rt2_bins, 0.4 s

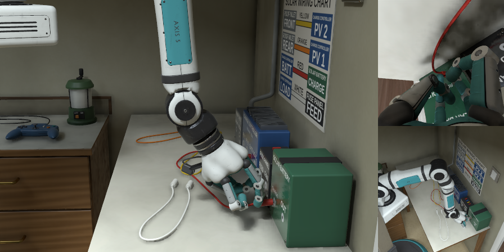R 483 -363 46, 52 -24 -82, 74 -35 57, 24, tips 0 28 100, 26 -8 108, 11 15 149, -10 8 146, -25 -8 109. Base. Camera -28 -1052 456, 45 85 -28, 89 -46 0

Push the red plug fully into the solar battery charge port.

0 128 128 128 128 128 128 193 128 128 128 128 128 128 133 137 131 125 129 126 128 128 128 128 128 128
